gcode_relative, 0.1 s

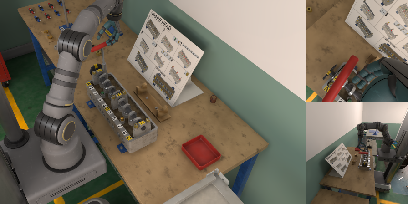R 397 323 322, -69 12 -71, 72 0 -70, 40, tips 13 13 104, 17 65 105, 3 66 105. Base. Camera -53 -719 1101, 39 58 -72, 84 -54 2

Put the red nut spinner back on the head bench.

G91 G1 X-0.6 Y-3.6 Z-3.0 A1.4 B3.9 C-5.5 S40.7
